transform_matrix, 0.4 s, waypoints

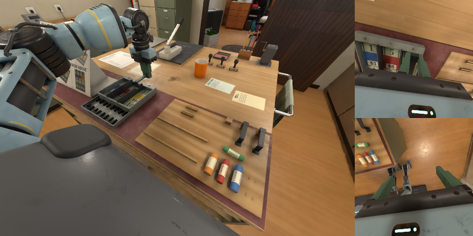R 322 -288 258, 0 0 -100, 0 -100 0, 110. L 580 456 103, 0 0 -100, 0 -100 0, 19. Base. Head 32 49. Camera 190 41 401, 56 35 -75, 52 -85 0
right matrix: 1.000 0.000 0.003 0.322 0.000 -1.000 0.000 -0.288 0.003 0.000 -1.000 0.258; gripper: 0.110
left matrix: 1.000 0.002 0.004 0.580 0.002 -1.000 0.003 0.456 0.004 -0.003 -1.000 0.103; gripper: 0.019
base: 0.000 0.000 0.000
head: 0.551 0.850

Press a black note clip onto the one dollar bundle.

right matrix: 1.000 0.000 0.001 0.322 0.000 -1.000 0.000 -0.288 0.001 0.000 -1.000 0.257
left matrix: 1.000 0.005 0.004 0.582 0.005 -1.000 0.008 0.570 0.004 -0.008 -1.000 0.102; gripper: 0.000
head: 0.549 0.850
